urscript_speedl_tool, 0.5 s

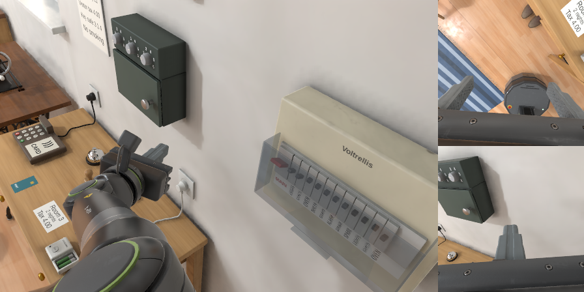R -83 446 511, 32 24 91, 93 7 -35, 0. L -780 706 669, 0 100 0, 100 0 -8, 110. Camera 1801, 4 64 77, 100 -6 0

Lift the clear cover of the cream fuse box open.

speedl(in_tool([-0.047, 0.180, -0.081, -0.77, 0.58, -0.14]), a=5) # right
rq_move(254) # right
speedl(in_tool([0.000, -0.001, 0.000, 0.00, 0.00, 0.00]), a=5) # left
rq_move(0) # left
